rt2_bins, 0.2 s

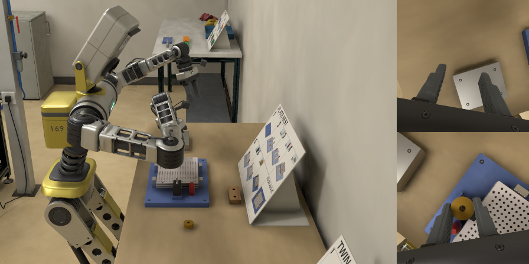R 351 38 113, 27 31 -91, 75 -66 0, 31. L 415 318 200, 30 -17 -94, -48 -88 0, 50. Base. Camera 393 -1592 869, 2 92 -40, 100 -2 1

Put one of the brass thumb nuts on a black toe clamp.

0 128 128 124 127 128 128 255 128 128 128 128 128 128 140 128 128 128
